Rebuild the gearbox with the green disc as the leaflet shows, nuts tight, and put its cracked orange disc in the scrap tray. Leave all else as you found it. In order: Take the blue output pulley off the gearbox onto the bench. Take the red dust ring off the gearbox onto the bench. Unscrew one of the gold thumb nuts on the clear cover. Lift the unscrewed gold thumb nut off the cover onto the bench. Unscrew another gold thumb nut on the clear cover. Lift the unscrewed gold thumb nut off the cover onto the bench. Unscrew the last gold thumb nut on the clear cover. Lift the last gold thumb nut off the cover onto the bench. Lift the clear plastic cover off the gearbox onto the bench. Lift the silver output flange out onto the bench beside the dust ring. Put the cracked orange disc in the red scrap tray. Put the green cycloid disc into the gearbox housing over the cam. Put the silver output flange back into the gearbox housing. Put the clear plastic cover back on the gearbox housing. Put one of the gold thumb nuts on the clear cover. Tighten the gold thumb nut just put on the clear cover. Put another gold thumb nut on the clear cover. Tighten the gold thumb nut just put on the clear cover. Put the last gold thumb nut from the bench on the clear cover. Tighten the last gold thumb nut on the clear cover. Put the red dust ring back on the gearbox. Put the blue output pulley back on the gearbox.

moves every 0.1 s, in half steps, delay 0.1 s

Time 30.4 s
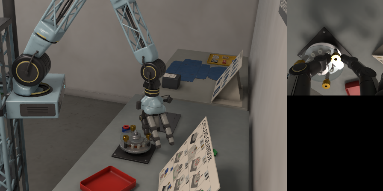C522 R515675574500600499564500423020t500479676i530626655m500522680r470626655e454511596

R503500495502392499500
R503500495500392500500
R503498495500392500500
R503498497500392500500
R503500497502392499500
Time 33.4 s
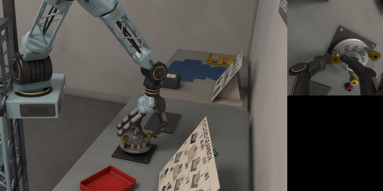C522 R516675573500600500400500504023t500478676i530626655m500524681r470626655e444520544

R500498500499608498500
R500498500500608500500t500496499m500505499
R501498502500606500500t500492500i500499501m500505499r500499501
R500498500500606500500t500494500m500503499
R500500500500606500500m500500499
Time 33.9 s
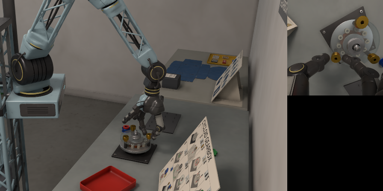C522 R516675574500600500445500583033t500472676i530626656m500529679r470626656e446514558

R500500500500606500500t500499500i500499501r500499501
R500500500500606500500
R500498500500606500500
R498498501500606500500
R500500500500606500500
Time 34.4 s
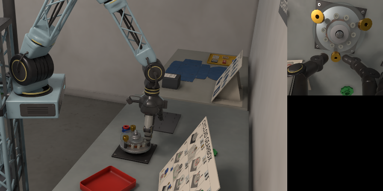C522 R516675574500600500544500590033t500471676i530625657m500528678r470625657e448511570

R500500500501606502500
R500500500500606500500
R498500501500606500500
R498500501498606501500
R501500502501606502500
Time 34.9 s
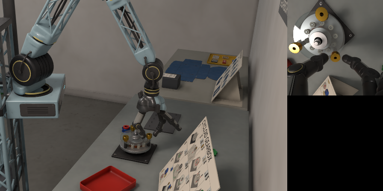C522 R516675573500600500596500527033t500471676i530625657m500528678r470625657e450510581

R501500502500606500500
R500500500500606500500
R500498500500606500500
R500500500500606500500
R500500500498606501500
